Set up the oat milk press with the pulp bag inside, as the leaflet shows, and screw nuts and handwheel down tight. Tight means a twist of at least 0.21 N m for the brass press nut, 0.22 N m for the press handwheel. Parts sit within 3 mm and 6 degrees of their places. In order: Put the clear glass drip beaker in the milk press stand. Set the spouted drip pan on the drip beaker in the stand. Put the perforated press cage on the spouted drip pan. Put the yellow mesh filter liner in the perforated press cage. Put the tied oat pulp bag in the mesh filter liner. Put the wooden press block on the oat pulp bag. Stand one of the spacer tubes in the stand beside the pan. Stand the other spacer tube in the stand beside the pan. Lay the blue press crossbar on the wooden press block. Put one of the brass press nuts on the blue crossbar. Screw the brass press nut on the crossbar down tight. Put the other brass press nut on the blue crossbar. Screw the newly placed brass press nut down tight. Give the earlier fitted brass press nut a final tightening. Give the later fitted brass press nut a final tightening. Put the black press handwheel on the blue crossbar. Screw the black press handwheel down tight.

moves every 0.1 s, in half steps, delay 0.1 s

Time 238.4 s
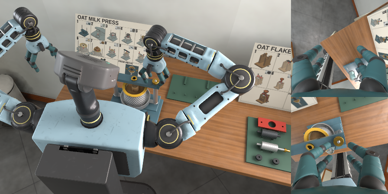C553 R508701424499600501588501453039t519472631i519527631m481527631r481473631e573660386 L388702453500600500570500571083t518550631i519450631m481450631r481550631e341675399

hold
hold
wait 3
R499512498
R497526499
R497536499
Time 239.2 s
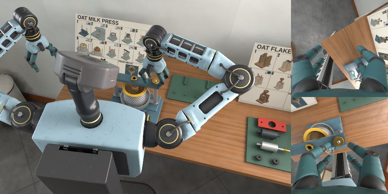C553 R507703424500600500588501453039t519472631i519528631m481527631r481473631e573660386 L388702452500600500570500571083t518550631i519450631m481450631r481550631e341675399

R500536500
R501526497
R501514497500500500500
R501504497
hold
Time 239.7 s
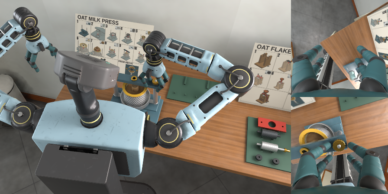C553 R507708425500600500588500453039t519472631i519528631m481527631r481473631e574662387 L388702452500600500570500571083t518550631i519450631m481450631r481550631e341675399

hold
Rt500511500i500489500m500488500r500512500
Ri500488500
Rt500512500i500488500m500489500r500511500
R501498497500502500500t500502499i500496499m500496498r500504498
Rt500511495i500482492m500484492r500516492
